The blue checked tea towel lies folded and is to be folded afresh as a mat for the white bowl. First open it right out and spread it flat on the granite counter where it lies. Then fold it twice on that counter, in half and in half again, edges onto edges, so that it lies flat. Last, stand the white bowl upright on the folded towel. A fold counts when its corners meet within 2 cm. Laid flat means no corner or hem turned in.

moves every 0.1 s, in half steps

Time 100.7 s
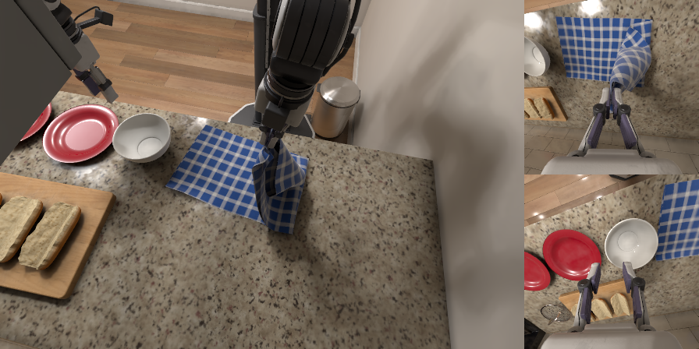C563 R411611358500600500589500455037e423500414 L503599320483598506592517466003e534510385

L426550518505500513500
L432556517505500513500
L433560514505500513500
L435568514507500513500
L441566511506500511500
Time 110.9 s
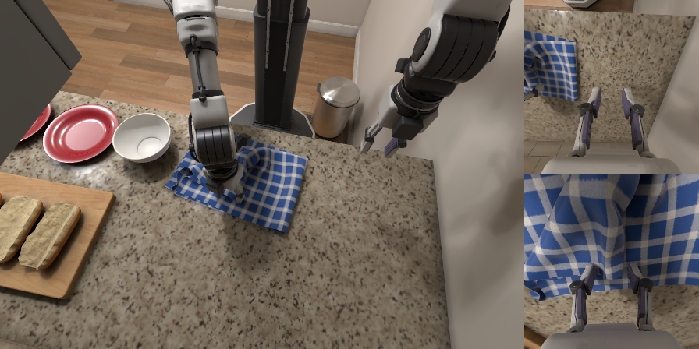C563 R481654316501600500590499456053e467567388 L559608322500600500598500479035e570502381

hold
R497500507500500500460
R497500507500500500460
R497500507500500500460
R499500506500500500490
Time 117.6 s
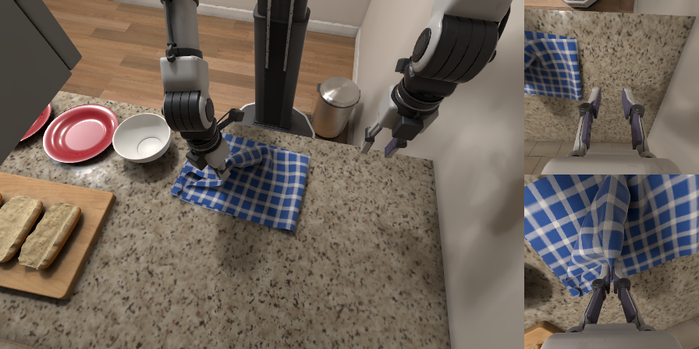C563 R477640323514599497579487440003e466540390 L559608322500600500598500479035e570502381

R480478533504538491500
R481482535505538493500
R481484535505536493500
R480488533507536492500
R482490532507536494500
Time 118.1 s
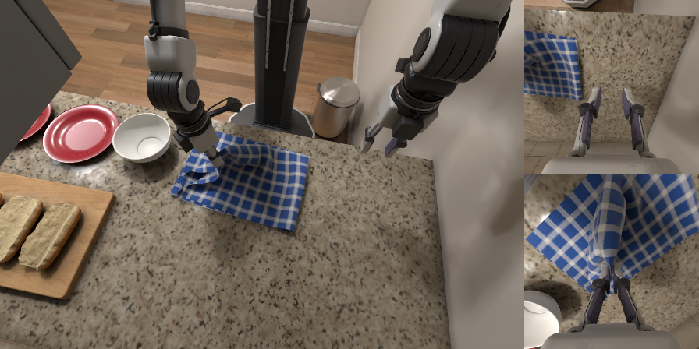C563 R473636330519598495556485419003e464530393 L559608322500600500598500479035e570502381

R480492533507538496500
R480494533507538496500
R480498533507536496500
R482500532508536498500
R480504533508538500500
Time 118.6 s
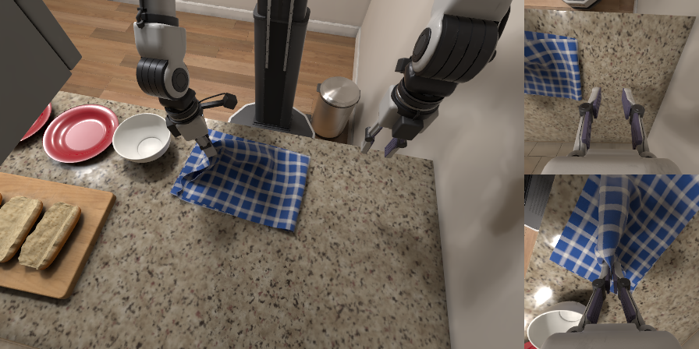C563 R469636337520598495529489405003e463524394 L559608322500600500598500479035e570502381

R480506533510538500500
R480510533508538498500
R482510532508536498500
R481514535508536500500
R481516537509536502500
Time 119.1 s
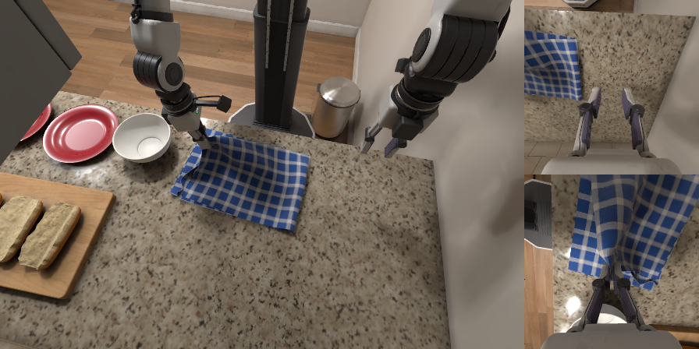C563 R464638344519598496498496400003e461522395 L559608322500600500598500479035e570502381

R479520537509536502500
R479528537506536501500
R479532537506534501500
R485524528504522501500
R493510514502510502500
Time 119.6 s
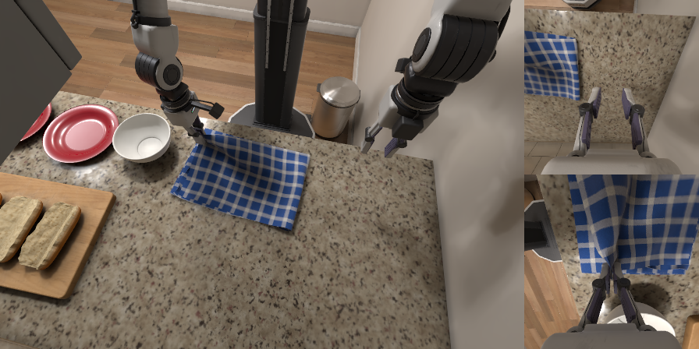C563 R460645352517598496472501404003e459523394 L559608322500600500598500479035e570502381

hold
hold
hold
R499498504
L488504513502500502493
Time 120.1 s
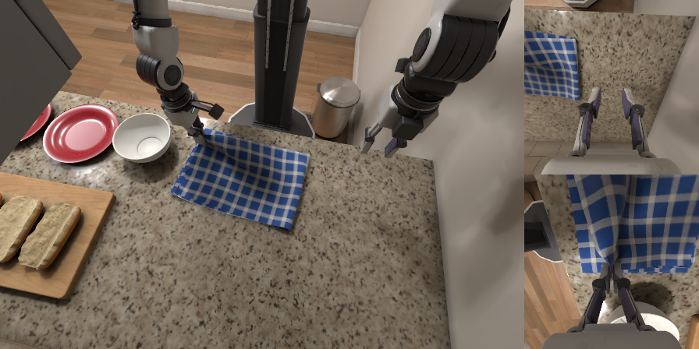C563 R460645352517599496471501404003e459523394 L559608322500600500598500479035e570502381

L465520538508500509500
L442538562513500514490
L428548573514500516500
L423550570514500516494
L422550568514500517500
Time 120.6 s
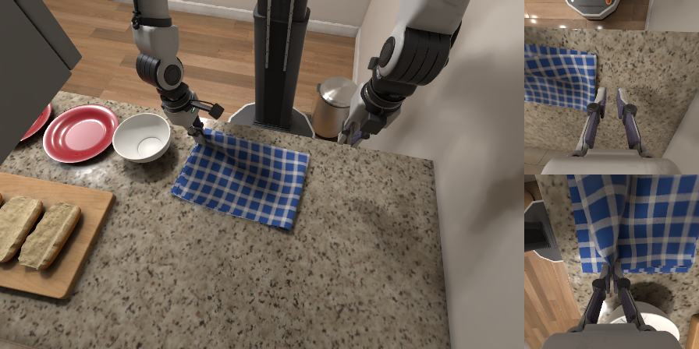C563 R460645352517599496471501404003e459523394 L547617333492599508597510479014e562503381

L420552564512500518496
L419552562510500516500
L417554561510500516500
L412552558508500517500
L410552556508500517490
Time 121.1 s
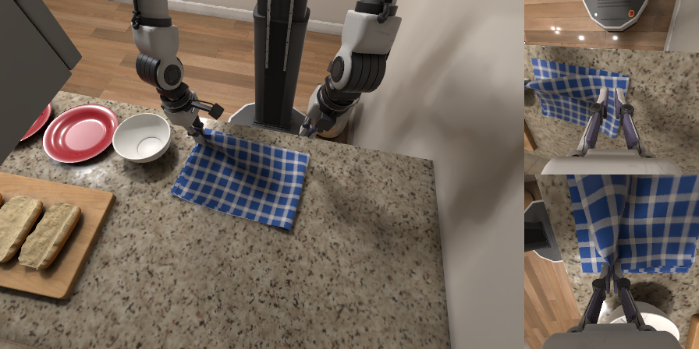C563 R460645352517599496471501404003e459523394 L528629347480597516595523480010e546509380

L407552555507498515500
L411554552507498515500
L421554543505500513500
L435554532503500512500
L452554516
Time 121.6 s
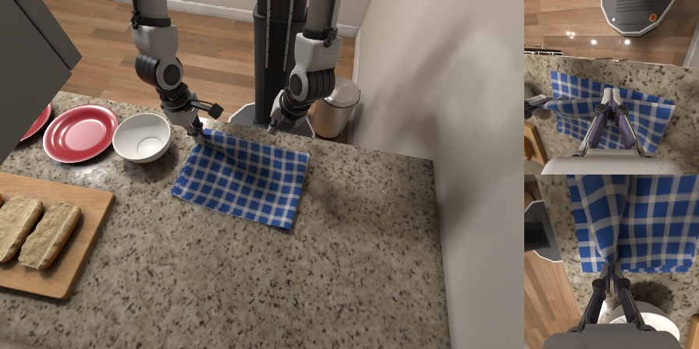C563 R460645352517599496471501404003e459523394 L508642357471594520593532482000e529520381

L466554505
L479552498
L487544497
L494532499
L498520500
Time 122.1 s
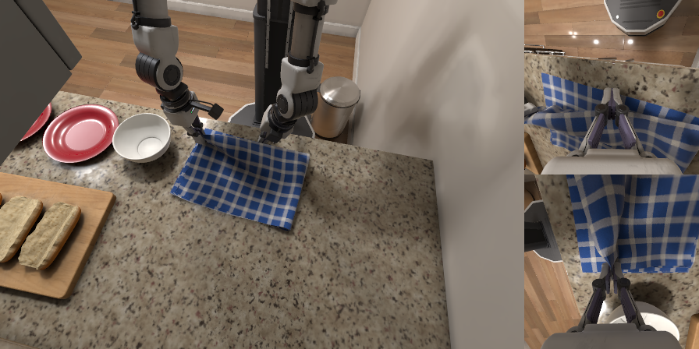C563 R460645352517599496471501404003e459523394 L503654357470593521592534482000e526531378

L500508502
hold
hold
hold
hold
R497500505
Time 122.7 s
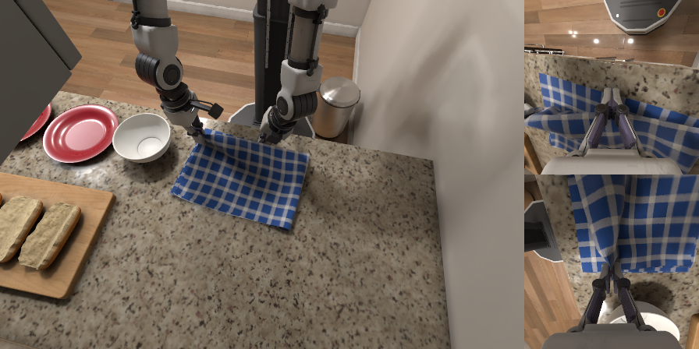C563 R460645352517599496471501404003e459523394 L503654357470593520592534482000e526531378

R491500506
R488500509
R488500509
R488500509
R487500507
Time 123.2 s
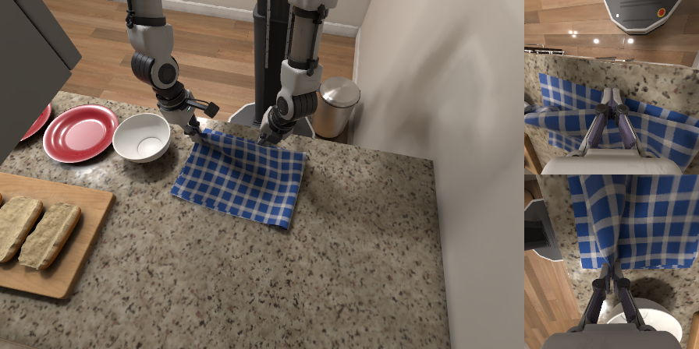C563 R457645353517598496471501404003e456523394 L503654357470593520592534482000e526531378

hold
hold
hold
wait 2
R501498504 L504494507500500500510
R501498504500500500539 L509482512500500500512
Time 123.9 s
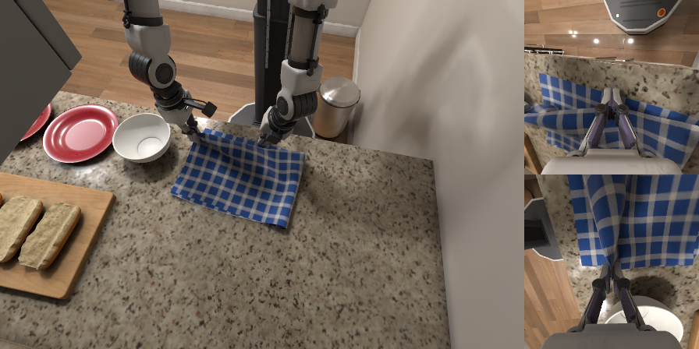C563 R456645354517599496471501404003e455523394 L503654357470593520592534482000e526531378

L517462515
L526446517500500498509
L536430515497500497500
R501496506 L543424509495500495506
R503488514 L554424497495500495500
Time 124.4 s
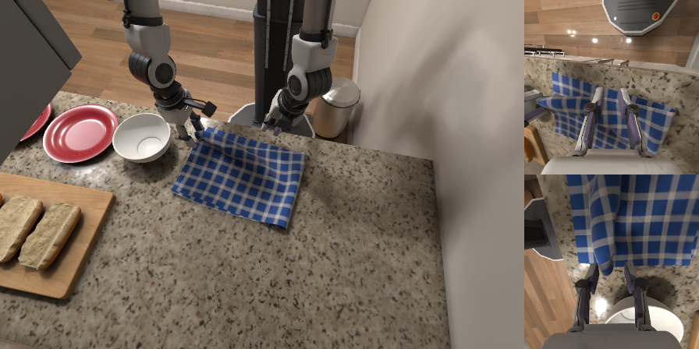C563 R456645354517599496471502404043e455523394 L509642360471594518593532482027e528518383

R505476523 L565430486494500493503
R505456534498496500500 L579434475494500489500
R504442540498492500500 L587436469491500486503
R495434536498488500500 L595438465490500484500
R486436530496484501500 L594442463490500484500
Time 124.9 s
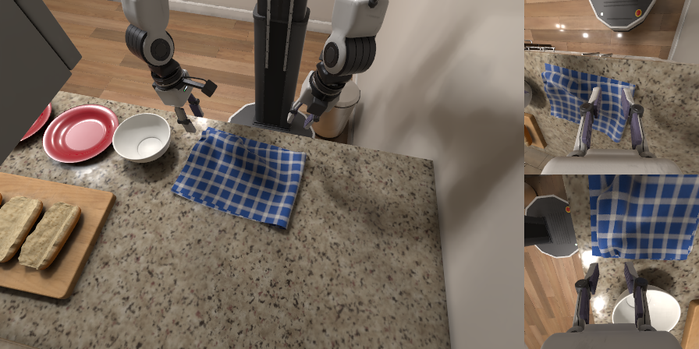C563 R456635361517599496475500403042e458512400 L527626354478597512595524480033e545504385

R468438523494476501500 L594448460490500484500
R451442521492470502500 L589452456490500484505
R435446520491464504500 L586456455492500483500
R425452524487460505500 L586456453492500483500
R423460523487460507500 L587460449492500483500
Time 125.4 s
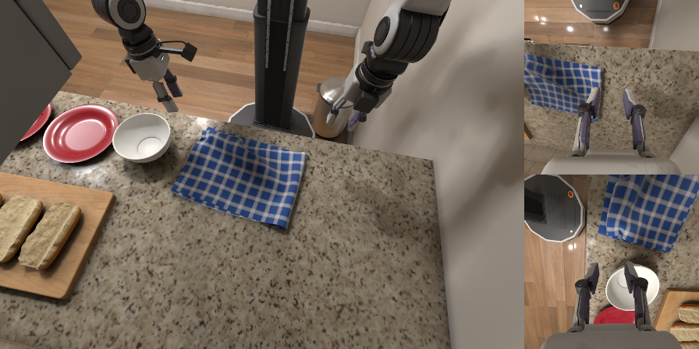C563 R445622365516598492499492400042e446500409 L549615343488599506597513479038e566497386

R423468523487460507500 L588462444492500483500
R424476518489462506500 L589466440492500481500
R426482518489464506500 L586472441492500483503
R425486514489464506500 L559482459493500487500
R425488514490464508500 L527492482
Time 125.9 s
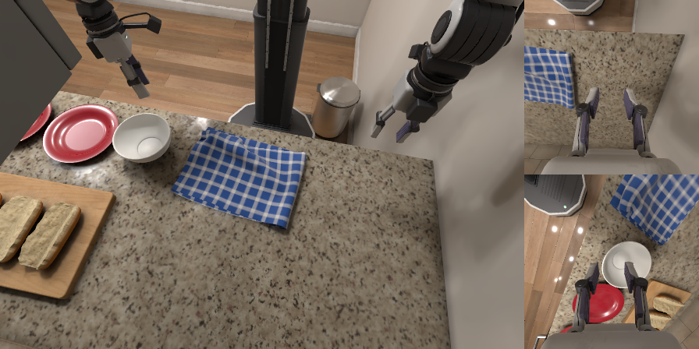C563 R427616369516598487530482406042e423496418 L568608331498600501598502479041e582498385

R421490513490466508500
R417492514490466508500
R415494512489466506500
R422496508491468508500
R448498505493478508500
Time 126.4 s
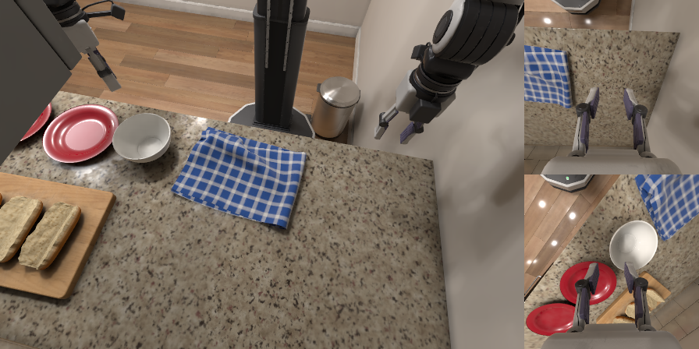C563 R408614372517597482555476420043e401499430 L568608330500600500598500478041e581498385

R476500503
hold
hold
hold
R498498502500500500500
